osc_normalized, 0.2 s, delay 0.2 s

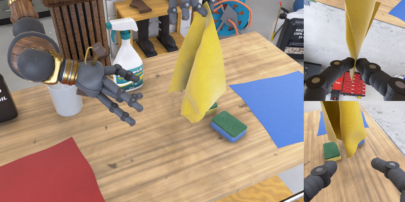R 756 -25 225, 24 89 -39, 97 -25 0, 46, tips 0 -33 145, 23 103 129, 0 31 147, -23 103 129. L 760 150 403, 57 8 -82, -21 98 -5, 0, tips 0 11 146, 23 -78 145, 0 -6 148, -23 -78 145. Camera 1283 -208 706, -66 29 -69, 40 92 0

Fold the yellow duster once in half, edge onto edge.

[-0.045, 0.163, -0.115, 0.002, 0.001, 0.099, 0.49, 0.000, 0.007, -0.003, 0.000, 0.000, 0.000, 0.000, -0.014, -0.003, 0.000, 0.000, 0.000, 0.000, 0.000, 0.000, 0.000, 0.000, 0.000, 0.99, 0.000, 0.000, 0.000, 0.000, 0.000, 0.000, 0.000, 0.000, 0.000, 0.000, 0.000, 0.000]
